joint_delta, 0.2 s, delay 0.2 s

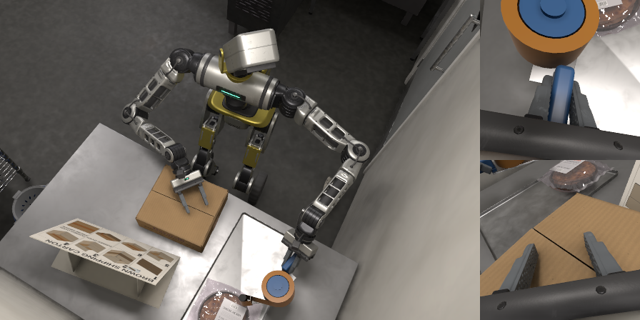R joints 49 27 -57 111 -144 49 23, 506 43 113, 59 68 -43, 75 -66 0, 62. L joints 87 72 -86 90 -104 49 -6, 583 426 130, 68 -4 -73, -35 -89 -28, 22. Torso joints 408. Base. Camera 957 289 1562, -43 -11 -90, -38 92 7

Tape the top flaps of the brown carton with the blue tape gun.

R500500498496502501499500 L550466531604481562301490 B500500500
